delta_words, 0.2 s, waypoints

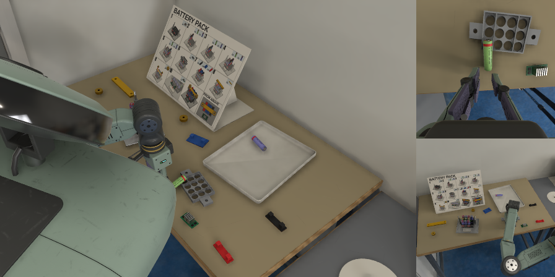R -128 877 801, 7 100 5, 57 0 -82, 25. Base. Camera 925, 0 67 75, 100 0 0

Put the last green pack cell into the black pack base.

R right 6 down 5 away 2 tipaway 0
